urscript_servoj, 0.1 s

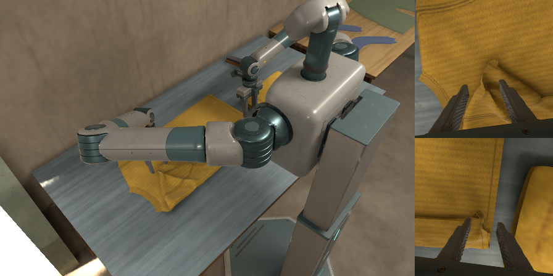R joints 77 52 -109 122 -108 71 -102, 436 -263 61, -9 1 -100, -7 -100 0, 50. L joints 87 41 -118 103 88 -66 59, 526 250 61, -15 1 -99, -5 -100 0, 60. Torso joints 806. Base. Camera -262 748 1185, 48 -49 -73, -74 -68 -3
servoj([1.3434, 0.9115, -1.9020, 2.1327, -1.8933, 1.2443, -1.7851]) # right
rq_move(155) # right
servoj([1.5135, 0.7184, -2.0637, 1.8029, 1.5317, -1.1440, 1.0289]) # left
rq_move(135) # left
set_torso([0.806])
set_base([0.000, 0.000, 0.0000])

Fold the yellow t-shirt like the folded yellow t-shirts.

servoj([1.3970, 0.9242, -1.8783, 2.1930, -1.8807, 1.2831, -1.7489]) # right
servoj([1.5774, 0.7683, -2.0717, 1.9094, 1.4922, -1.1500, 1.0914]) # left
set_torso([0.807])
